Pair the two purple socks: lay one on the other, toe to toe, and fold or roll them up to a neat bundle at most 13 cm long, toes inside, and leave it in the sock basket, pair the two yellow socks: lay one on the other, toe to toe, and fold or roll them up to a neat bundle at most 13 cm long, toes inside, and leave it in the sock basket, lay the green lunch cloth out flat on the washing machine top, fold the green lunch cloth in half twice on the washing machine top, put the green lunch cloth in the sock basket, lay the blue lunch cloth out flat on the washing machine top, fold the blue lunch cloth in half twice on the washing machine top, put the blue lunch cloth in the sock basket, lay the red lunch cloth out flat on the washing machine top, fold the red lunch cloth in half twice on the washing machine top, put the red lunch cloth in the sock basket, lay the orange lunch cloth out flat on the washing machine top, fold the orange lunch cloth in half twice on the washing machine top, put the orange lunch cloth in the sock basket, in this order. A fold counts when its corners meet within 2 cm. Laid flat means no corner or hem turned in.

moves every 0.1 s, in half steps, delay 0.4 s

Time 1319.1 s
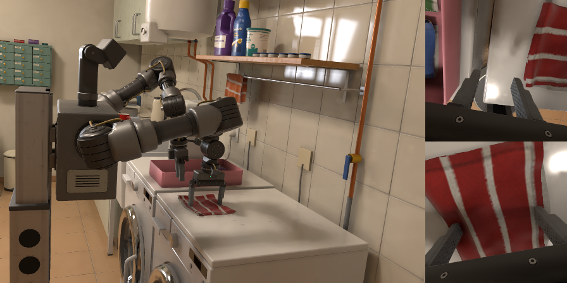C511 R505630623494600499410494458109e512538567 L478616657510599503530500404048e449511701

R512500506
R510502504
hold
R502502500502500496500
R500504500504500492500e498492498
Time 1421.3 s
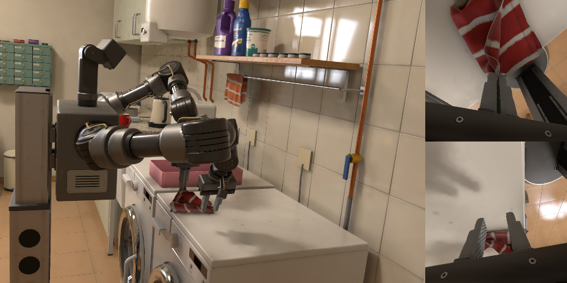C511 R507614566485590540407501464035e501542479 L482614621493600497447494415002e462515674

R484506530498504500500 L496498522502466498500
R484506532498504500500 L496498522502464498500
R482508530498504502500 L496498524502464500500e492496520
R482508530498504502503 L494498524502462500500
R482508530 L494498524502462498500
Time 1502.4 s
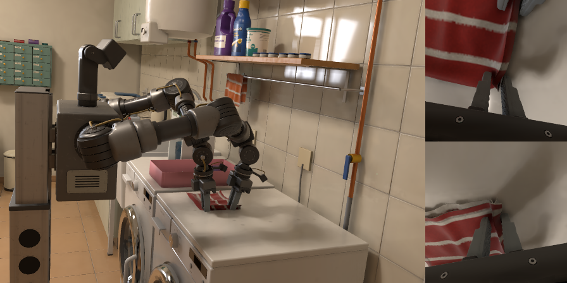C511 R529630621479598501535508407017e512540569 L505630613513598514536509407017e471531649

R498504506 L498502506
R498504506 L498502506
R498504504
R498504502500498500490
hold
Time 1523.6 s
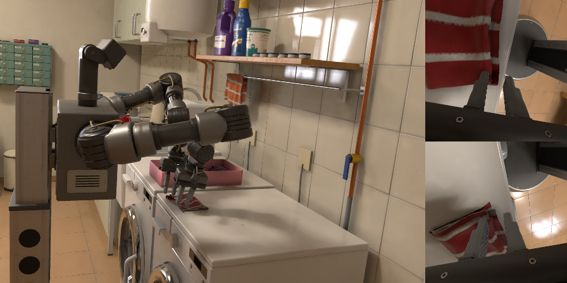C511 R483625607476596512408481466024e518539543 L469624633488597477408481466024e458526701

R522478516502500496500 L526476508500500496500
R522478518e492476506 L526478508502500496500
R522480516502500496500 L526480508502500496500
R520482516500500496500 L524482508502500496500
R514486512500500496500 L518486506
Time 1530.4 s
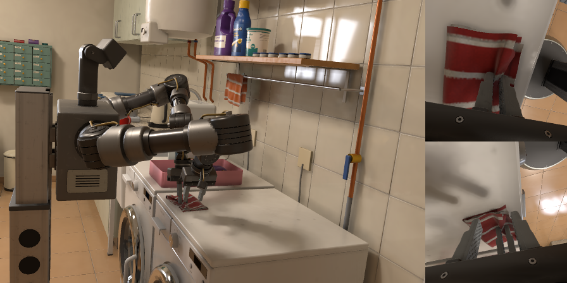C511 R493616596485590541406500465045e516542509 L484629620507598481408499460011e466528685

L500500500500500500506
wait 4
L498500500500500500505
hold
L500498500500500500508
hold
L500500500500500500490
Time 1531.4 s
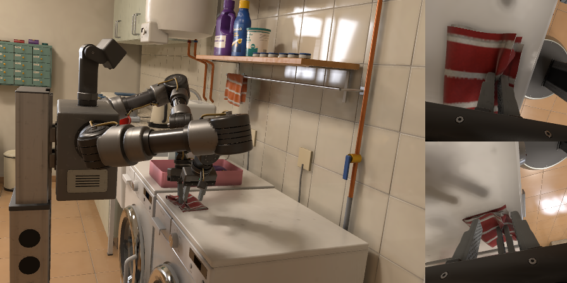C511 R493616596485590541406500465045e516542509 L484629620507598481408499460007e466528685

hold
hold
hold
hold
hold
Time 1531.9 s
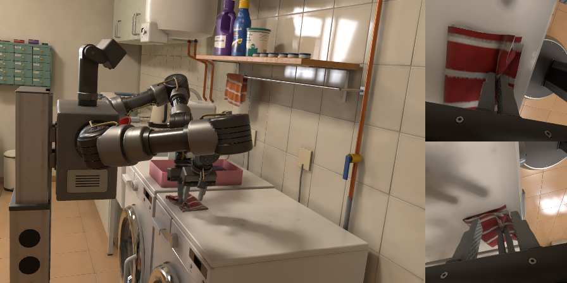C511 R493616596485590541406500465045e516542509 L484629620507598481409499460006e466528685

L500498500
L500496500
L502492500
L502488500
L502486502
L504484502
L504482502
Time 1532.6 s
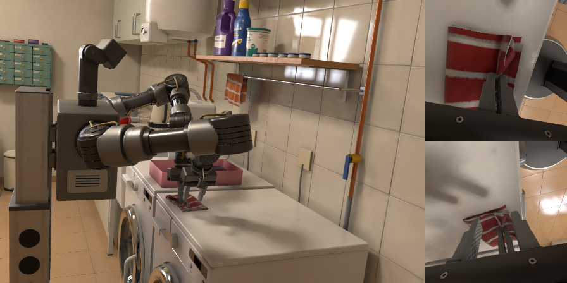C511 R493616596485590541406500465045e516542509 L484629620507598481408499460005e466528685

L504482502
L504484502
L506484502498500500500
L510482504496500500500
L512482506494500498500
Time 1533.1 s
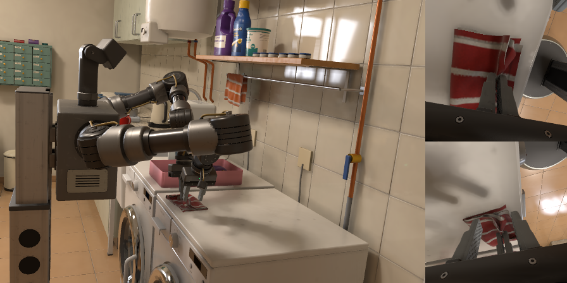C511 R493616596485590541406500465045e516542509 L485624620507598481408499460005e464525685

L512482506494500498500
L512484506494500498500
L512486504494500498500
L508490502
L504494502496500498500
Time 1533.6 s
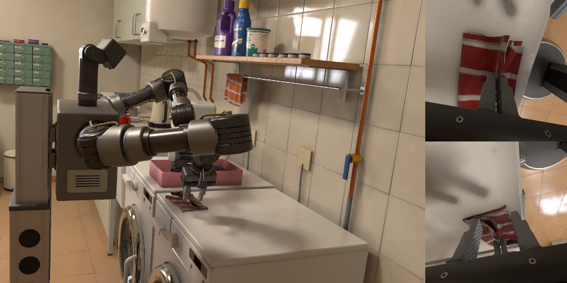C511 R493616596485590541406500465045e516542509 L487620621508597477408498460005e462523689

hold
hold
hold
hold
R500500500502502502500
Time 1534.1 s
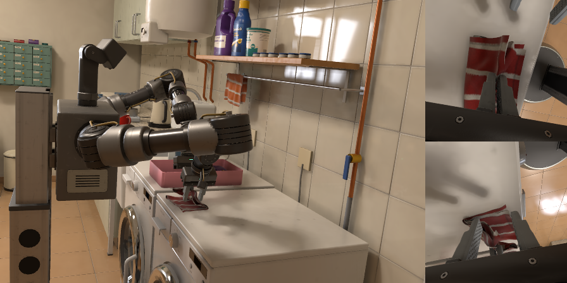C511 R493616596485590541406500465045e516542509 L489618622510596474408498460005e461523692

R500498500502506504500
R500498500502510506500
R500498500504514510503
R500498500506518514500
R500496498506522518500
R500496498506524520500e492514468
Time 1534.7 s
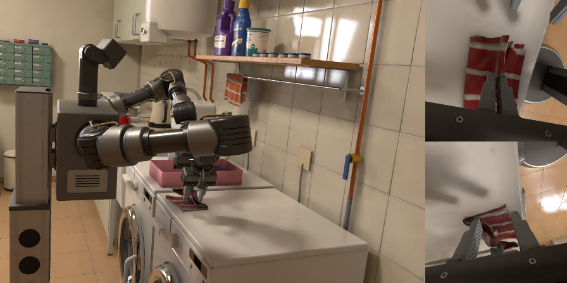C511 R493616596484589542405498469045e515543507 L489618622510596474408498460005e461523692

R500494500508526522500
R500494500508528524500 L500500500
R500494500508530526500
R502496500510530526500
R502496500510528526500
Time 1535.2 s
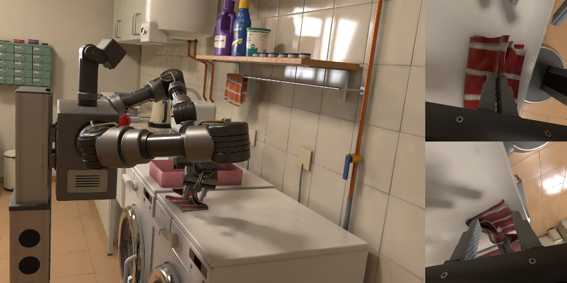C511 R493615596480584551402484487048e514547500 L489618622510596474408498460005e461523692

R500494500508528526500
R500494502508526526503
R500496502508524526500
R500498502508522526500
R502496502508520526500
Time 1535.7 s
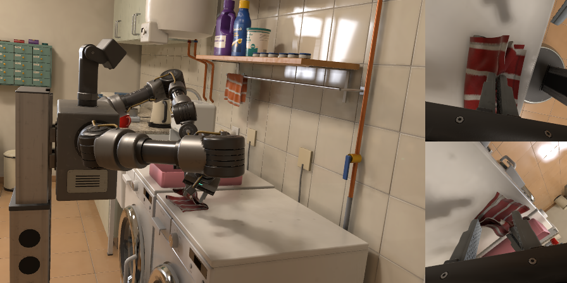C511 R493614596476574562408462510048e511554491 L489618622510596474408498460005e461523692

R500496504506520526500
R498498506506520528500
R498500508506518530500e494518484
R498500508506518534500
R498498508506518534500
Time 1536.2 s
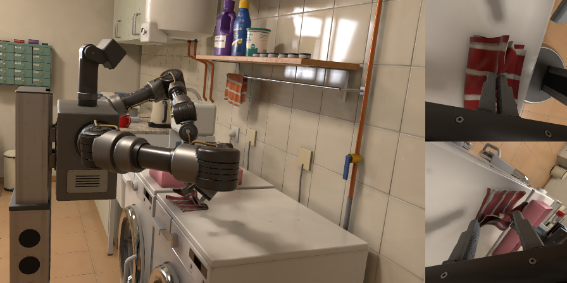C511 R493613597473564572422441524051e508560484 L489618622510596474408498460005e461523692

R496500510506520536500
R498500510506520536500
R498500510504518534500
R498500508504516532500
R498500508506514530500
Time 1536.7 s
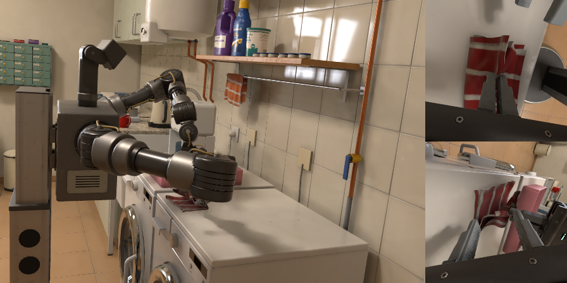C511 R493613598469553579444423530051e506564482 L489618622510596474408498460005e461523692

R498500508506512528500
R498500508504510524500
R498502506502510520500
R500500506502506514500
R500500504502504508500
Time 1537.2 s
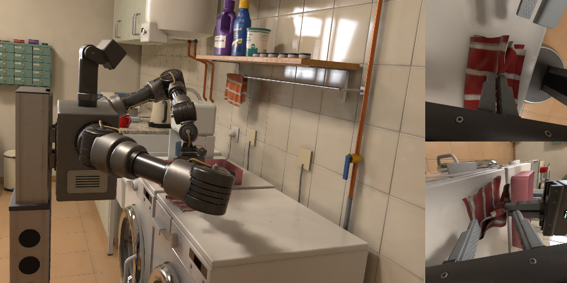C511 R492613601467539586476409533051e504572480 L489618622510596474408498460005e461523692

hold
R498500500
hold
hold
hold
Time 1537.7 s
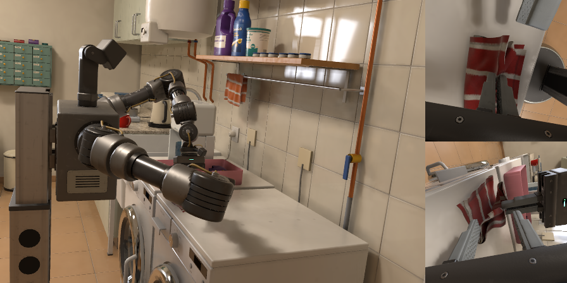C511 R492613602468534588488406532051e504575479 L489618622510596474408498460005e461523692

R498502504500500502503
R498504510500500502504
R496506518500500500500
R496508522e514502522
R494508524
R494508524
R494508522
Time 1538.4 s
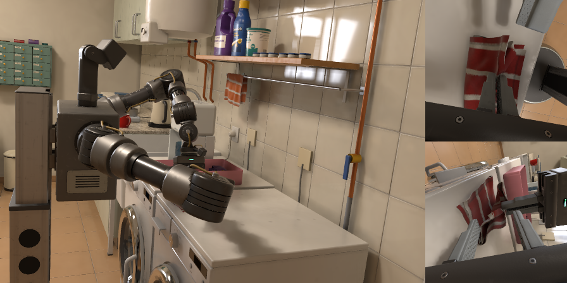C511 R492614603467534588489406532055e505575481 L489618622510596474408498460005e461523692

R494508520
R492508520
R492508522
R492506522
R494506518
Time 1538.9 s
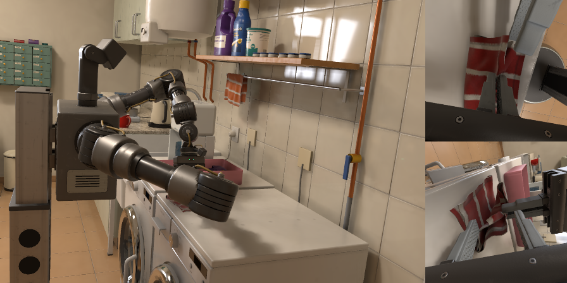C511 R490616609467534588488406532055e508577487 L489618622510596474408498460005e461523692

R496504514
R496502508
hold
R498498500
R498496500
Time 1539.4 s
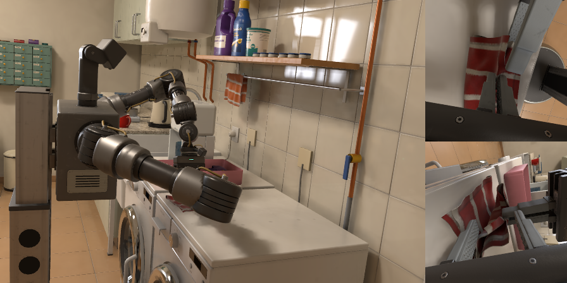C511 R489618614468534588488406532055e510579491 L489618622510596474408498460005e461523692

R498494498500500500497
R498494498
R498494496
R496494496
R496496496500500500497
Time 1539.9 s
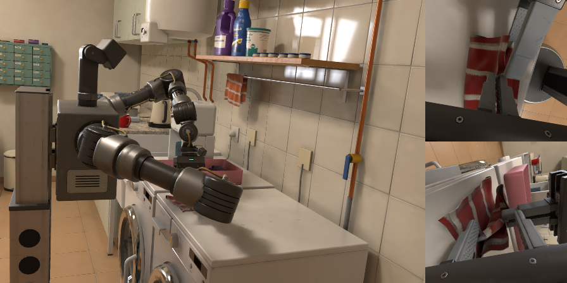C511 R488618615468534588488406532055e510579492 L489618622510596474408498460005e461523692

R496496496
R494496496
R494496496
R494496496500500500497
R496496498
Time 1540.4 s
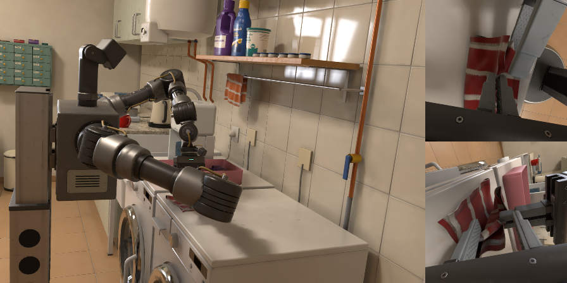C511 R488616614468534588488406532049e510579491 L489618622510596474408498460005e461523692

hold
hold
hold
R498498498
R498496498500500500497
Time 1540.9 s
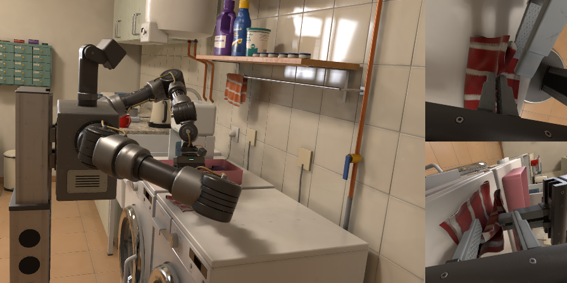C511 R486615613468534588488406532046e509578490 L489618622510596474408498460005e461523692

R500496500500500500497
R500494500
R500494500
R500492500
R500494500
R500494500
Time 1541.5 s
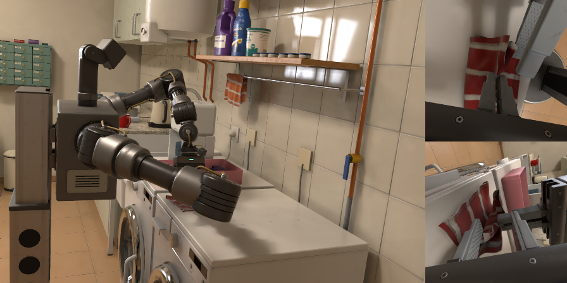C511 R486614613468534588488406532043e509578489 L489618622510596474408498460005e461523692

R500496500500500498500
R500498500502498496500
R502500502502498492500
R504500502504496490500
R504498504504496488500e504490504
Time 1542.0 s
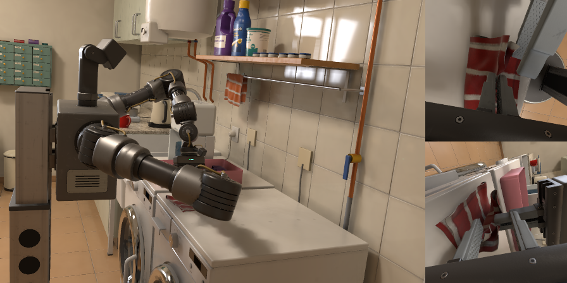C511 R486613613468534588488406532043e509577489 L489618622510596474408498460005e461523692

R504498504504496488500
R504498504504496488500
R504500502504496490500
R502500502504496492500
R502500502502498494500
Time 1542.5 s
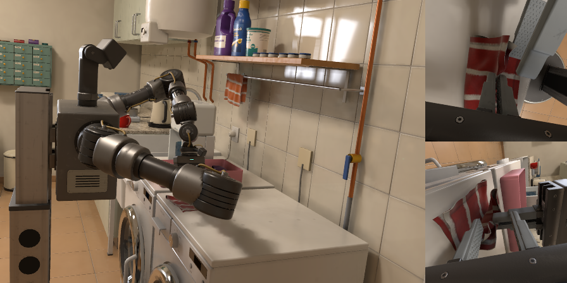C511 R487613613468534588480406529043e510576490 L489618622510596474408498460005e461523692

hold
hold
hold
hold
L498500500
